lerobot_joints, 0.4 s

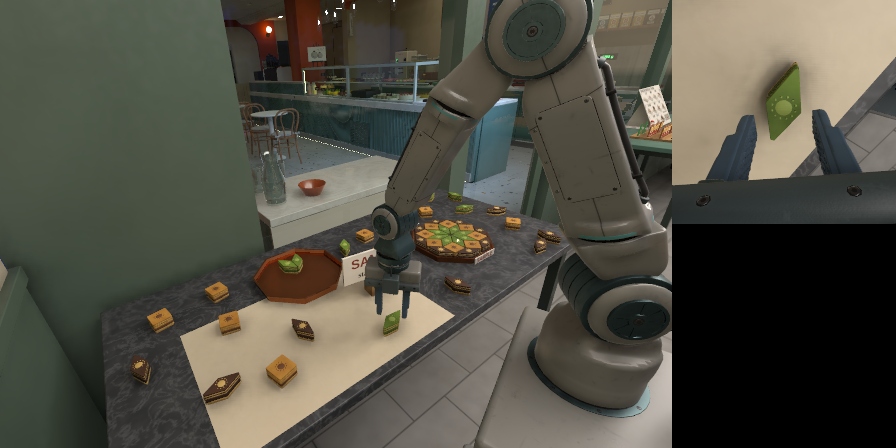R joints -24 20 -21 136 16 26 58, 402 32 919, 0 0 -100, -93 -37 0, 44. Torso joints 544. Base. Camera 134 538 1415, 57 -70 -44, -79 -61 -6
{"j1.pos": -24.4, "j2.pos": 20.0, "j3.pos": -21.2, "j4.pos": 135.7, "j5.pos": 16.0, "j6.pos": 26.2, "j7.pos": 58.4, "grip.pos": 40, "t1.pos": 544.1, "forward.pos": 0.0, "left.pos": 0.0, "turn_left.pos": 0.0}

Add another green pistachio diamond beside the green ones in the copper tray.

{"j1.pos": -21.2, "j2.pos": 24.2, "j3.pos": -18.0, "j4.pos": 136.0, "j5.pos": 19.9, "j6.pos": 22.0, "j7.pos": 55.4, "grip.pos": 40, "t1.pos": 544.1, "forward.pos": 0.0, "left.pos": 0.0, "turn_left.pos": 0.0}
